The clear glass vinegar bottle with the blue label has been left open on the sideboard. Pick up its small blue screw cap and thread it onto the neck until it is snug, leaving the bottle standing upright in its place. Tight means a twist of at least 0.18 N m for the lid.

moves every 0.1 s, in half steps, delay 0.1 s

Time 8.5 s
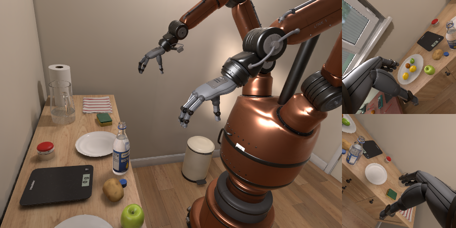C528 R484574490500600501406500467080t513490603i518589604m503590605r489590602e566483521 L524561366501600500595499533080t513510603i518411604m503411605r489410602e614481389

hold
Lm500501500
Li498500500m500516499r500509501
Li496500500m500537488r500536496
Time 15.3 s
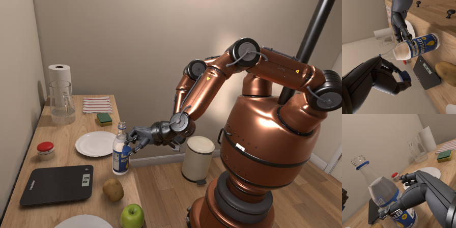C528 R468632426435514425424500565080t513490603i518589604m503590605r489590602e534567483 L475613401440564453562500422013t517479604i513443605m505463554r492466549e561527432

R483498479t500505501i500495501m500495500r500495500 L489428526500456500500
R489498483 L484442533500456500500
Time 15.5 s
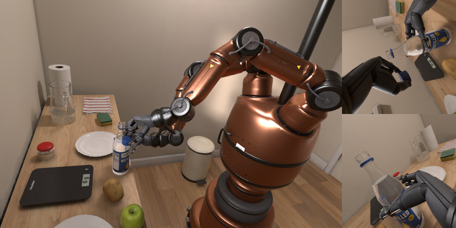C528 R466632424435514425424500565080t513490603i518589604m503589605r489590602e534567482 L474606403446564445571500430013t517479604i513443605m505463553r492465548e562524436

R490498490t500505501i500494501m500495500r500495500 L480452537500456500500t500465483m500499499r500499499
R494500496t500506500i500495500m500495500r500495500 L478466541498456498500
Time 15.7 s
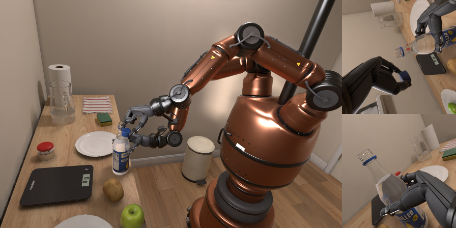C528 R465632422435514425424500565078t513494604i518584605m503585605r490585602e535568481 L473600406456564437582500443013t517479604i513443605m505463553r492465548e565521444

Ri500495500m500495500r500495500 L476476543498456498500
Rt500505500i500496500m500495500r500495500 L476486545500456500500
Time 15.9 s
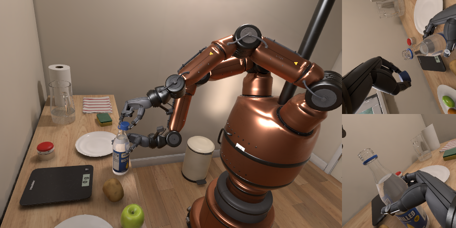C528 R465632422435514425424500565069t513499604i518580605m503582605r490581602e535569480 L470596411471564429592499462014t516479604i513443605m505462552r492464547e567526456

R502500500t500505500i500496500m500495500r500495500 L476496545500458500500
Rt500506500i500496500m500495500r500495500 L478504539500460500500
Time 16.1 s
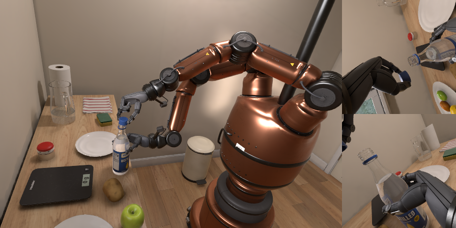C528 R465632422435514425424500565066t513500604i518578605m503579605r490579602e535569480 L468596415480565427596500473014t516479604i513443605m505462552r492464547e568530459

Rt500505500i500496500m500495500r500495500 L482508533498464500500
Rt499500500i500501500m500495500r500495500 L489510524498472500500
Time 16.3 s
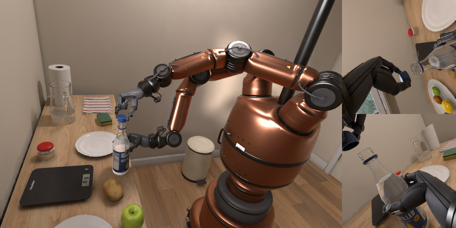C528 R465632422435514425424500565061t513502604i518576605m503576605r490576602e535569480 L465596420493564424600500491014t516479604i513442605m505462552r492464547e566543461

Rt500508500i500497500m500498500r500499500 L493510514500480500500t500464483
Rt501525498i500488500m500495499r500498500 L496506508500486500500
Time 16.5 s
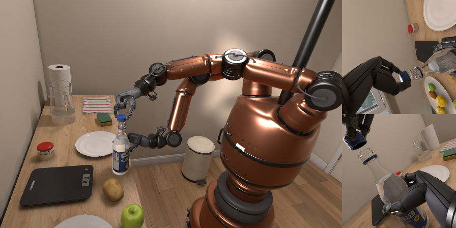C528 R465632422435514425424500565062t513501604i518576605m503575605r490575602e535569480 L465597422498564424600500497014t516479604i513442605m505462552r492464547e565546459

Rt502539493i500479499m500491499r500496500 L498504506500490500500
Rt503542491i499477498m500488499r500494500
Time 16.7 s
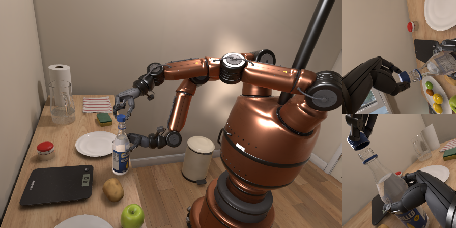C528 R465632422435514425424500565058t513504604i518575605m503575605r490575602e535569480 L464598423502565424600500503014t512479604i513442605m505462552r492464547e563551455

Rt503542489i499476497m500486498
hold
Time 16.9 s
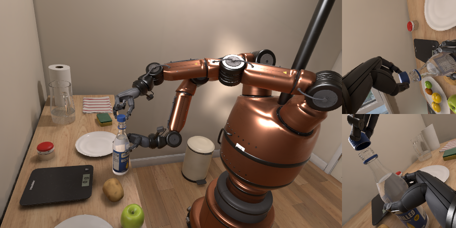C528 R465632422435514425424500565057t513505605i518575606m503575605r489575602e535569480 L464598423503565424600500504014t511478604i513442605m505462552r492464547e563551455

hold
Ri500475497
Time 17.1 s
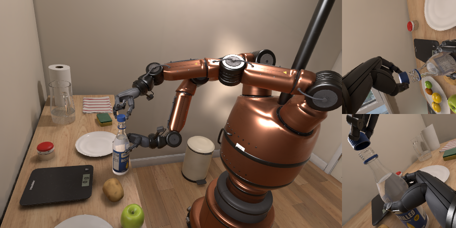C528 R465632422435514425424500565057t513505605i517575605m503575605r489575602e535569480 L464598423503565424600500504014t510478604i513442605m505462552r492464547e563551455

Lt508465484e496496494
Re500498500 Le496490492
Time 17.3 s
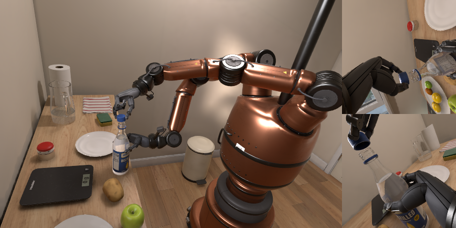C528 R465632422435514425424500565057t513505605i518575605m503575605r489575602e535569480 L464598423503564424600500503014t509478604i513442605m505462552r492464547e563551455

hold
Le498490490
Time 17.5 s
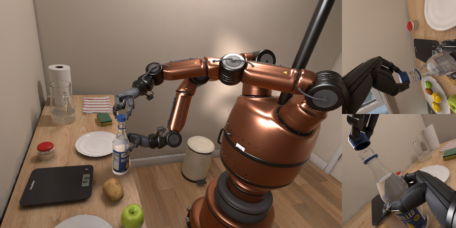C528 R465632422435514425424500565057t513505605i518575605m503575605r489575602e535569480 L464598423503565424600500503014t511479604i513442605m505462552r492464547e563550454

Re500498500 L502498500500498502500e498486496
L504500498500498504500e500480498
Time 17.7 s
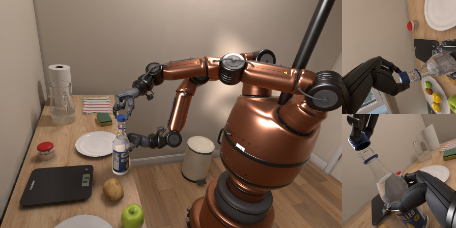C528 R465632422435514425424500565057t513505605i518575605m503575605r489575602e535569480 L465598423503564424600500504014t512479604i513442605m505462552r492464547e563549453

L504500498502500506500e506482510
L504502500504502508500e509486520
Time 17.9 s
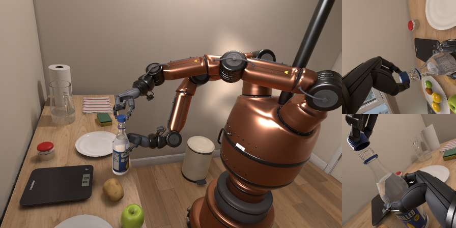C528 R465632422435514425424500565057t513505605i518575605m503575605r489575602e535569480 L465598422502565424600502504014t512479604i513442605m505462552r492464547e563547453

L504502498504500506500
L504498498502500506500
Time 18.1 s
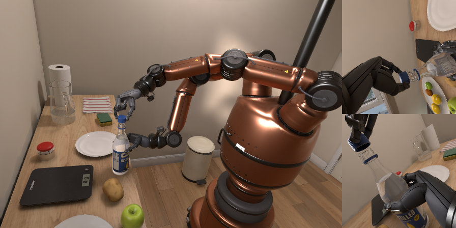C528 R465632422435514425424500565057t513505605i518575605m503575605r489575602e535569480 L465599422500566425600505504014t512479604i513442605m505462552r492464547e564546455

hold
hold
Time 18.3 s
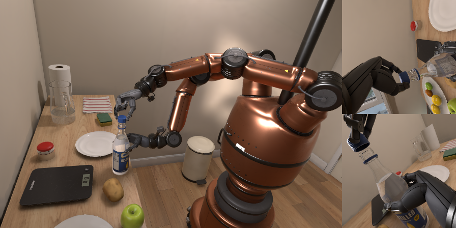C528 R465632422435514425424500565057t513505605i518575605m503575605r489575602e535569480 L465599422498566425600507504014t512479604i513442605m505462552r492464547e564545457

hold
L500500500
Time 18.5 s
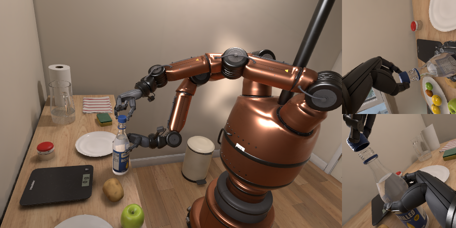C528 R465632422435514425424500565057t513505605i518575605m503575605r489575602e535569480 L465599422498566425600507504014t512479604i513442605m505462552r492464547e564545457

hold
Le500492494
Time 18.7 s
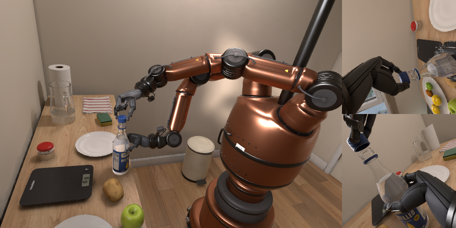C528 R465632422435514425424500565057t513505605i518575605m503575605r489575602e535569480 L465599422498566425600507504014t512479604i513442605m505462552r492464547e564545457

hold
L500500498t506464483
